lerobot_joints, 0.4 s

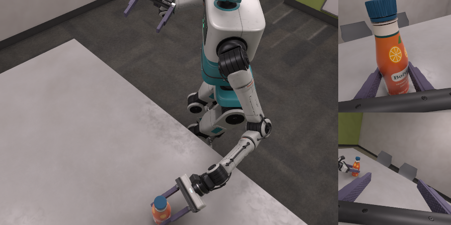R joints 63 14 -33 130 -121 76 10, 395 94 457, 40 89 -23, 91 -35 23, 128. L joints -33 19 60 103 64 -37 151, 302 706 72, 79 46 -41, 50 -86 0, 66. Torso joints 329. Camera 254 897 996, 3 -57 -82, -100 -5 0
{"right_j1.pos": 63.2, "right_j2.pos": 14.0, "right_j3.pos": -32.9, "right_j4.pos": 130.4, "right_j5.pos": -121.1, "right_j6.pos": 76.1, "right_j7.pos": 10.3, "right_grip.pos": 100, "left_j1.pos": -32.6, "left_j2.pos": 19.2, "left_j3.pos": 60.4, "left_j4.pos": 103.1, "left_j5.pos": 64.2, "left_j6.pos": -36.9, "left_j7.pos": 151.1, "left_grip.pos": 52, "t1.pos": 329.1}

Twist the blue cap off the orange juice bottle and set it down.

{"right_j1.pos": 63.1, "right_j2.pos": 14.1, "right_j3.pos": -32.8, "right_j4.pos": 130.5, "right_j5.pos": -121.1, "right_j6.pos": 76.1, "right_j7.pos": 10.3, "right_grip.pos": 100, "left_j1.pos": -33.8, "left_j2.pos": 20.2, "left_j3.pos": 61.7, "left_j4.pos": 105.4, "left_j5.pos": 63.2, "left_j6.pos": -38.4, "left_j7.pos": 154.5, "left_grip.pos": 45, "t1.pos": 329.4}
